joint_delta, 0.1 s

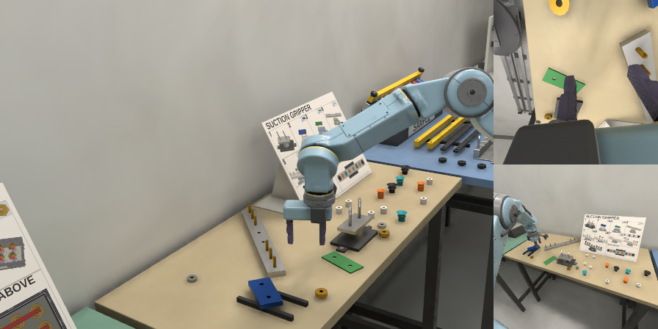R joints -15 45 21 77 -37 72 -97, 600 269 105, 0 0 -100, 90 43 0, 59. Torso joints 498. Base. Camera 28 1300 715, 56 -76 -34, -81 -58 -5

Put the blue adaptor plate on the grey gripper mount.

R458574511385458555399500
